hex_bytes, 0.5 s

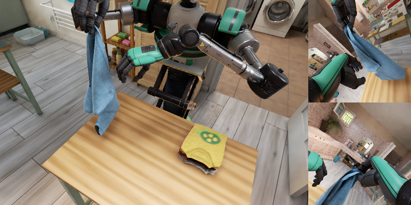R -167 248 547, -21 84 -50, -32 -54 -78, 0, tips 17 45 122, 22 57 126, 4 55 124, -12 50 122, -28 53 109. L -55 378 501, -34 94 -4, 93 34 13, 27, tips 15 -26 124, 21 -67 125, 4 -68 126, -13 -68 122, -28 -70 109. Base. Camera 745, 4 70 71, 100 -6 0

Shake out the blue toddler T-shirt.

800800800800800800FFF80080080080080080080080080080080080080080080080080080080080080093B7FF8547FF8007A68007FF7AA7F98007A97FF8007A9800800800800
